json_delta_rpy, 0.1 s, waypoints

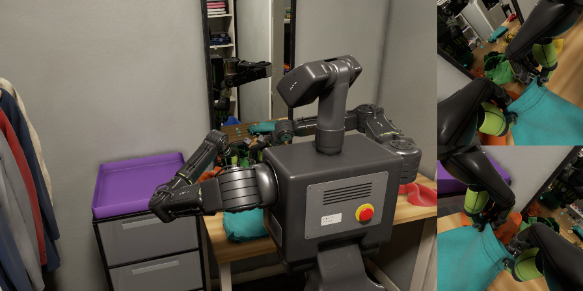R 524 15 947, -2 14 -99, 91 42 4, 2, tips 15 40 123, 21 57 124, 4 58 125, -13 53 122, -27 56 109. L 525 97 946, -1 -14 -99, -91 42 -5, 2, tips 16 -41 122, 21 -57 125, 4 -58 124, -12 -54 122, -27 -56 109. Base. Camera -626 400 1580, 90 -19 -40, -23 -97 -6

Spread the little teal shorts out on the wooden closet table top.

{"right": {"position": {"x": -8.6, "y": -0.7, "z": 17.4}, "rotation": {"roll": 0.5, "pitch": -0.9, "yaw": 0.0}, "grip": 0.00, "thumb": {"thumb_x": 0.1, "thumb_y": 1.9, "thumb_z": -1.1}, "index": {"index_x": -0.1, "index_y": -1.8, "index_z": -0.6}, "middle": {"middle_x": 0.0, "middle_y": -1.6, "middle_z": -0.3}, "ring": {"ring_x": 0.0, "ring_y": 0.8, "ring_z": 0.0}, "little": {"little_x": 0.0, "little_y": -0.1, "little_z": 0.0}}, "left": {"position": {"x": -8.7, "y": 0.3, "z": 19.4}, "rotation": {"roll": -0.7, "pitch": -0.7, "yaw": 0.0}, "grip": 0.00, "thumb": {"thumb_x": 0.1, "thumb_y": -1.6, "thumb_z": -0.6}, "index": {"index_x": 0.1, "index_y": 2.0, "index_z": -1.0}, "middle": {"middle_x": 0.0, "middle_y": 0.4, "middle_z": -0.2}, "ring": {"ring_x": 0.0, "ring_y": 0.1, "ring_z": 0.0}, "little": {"little_x": 0.0, "little_y": 0.5, "little_z": 0.0}}, "base": {"forward": 0.2, "left": -0.2, "turn_left": 0.0}}
